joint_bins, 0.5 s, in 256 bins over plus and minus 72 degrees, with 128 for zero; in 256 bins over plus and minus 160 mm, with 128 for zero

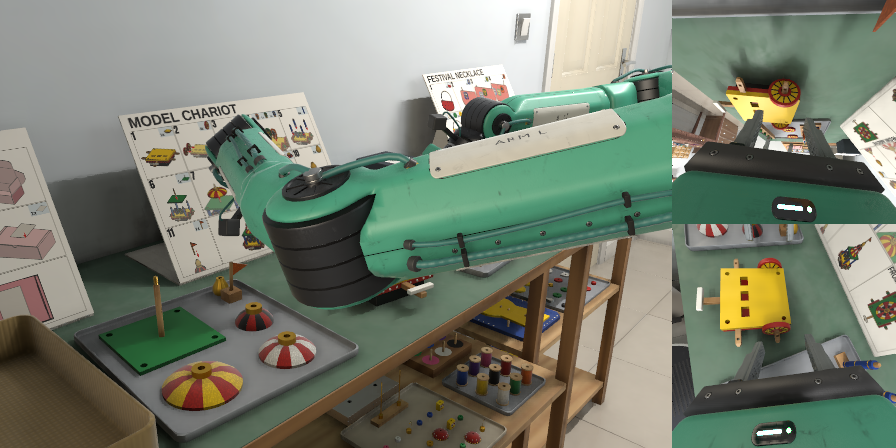R joints 69 45 -80 107 -109 49 -16, 624 -93 90, 35 54 -77, 93 -28 23, 60. L joints 71 29 -73 68 109 -79 100, 686 102 94, -19 -61 -77, 93 -37 6, 60. Torso joints 630. Base. Camera 129 815 436, 56 -76 -33, -81 -59 0

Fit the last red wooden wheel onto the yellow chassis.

141 127 121 124 132 162 122 139 137 126 119 141 109 132 123 138 128 128 128 128
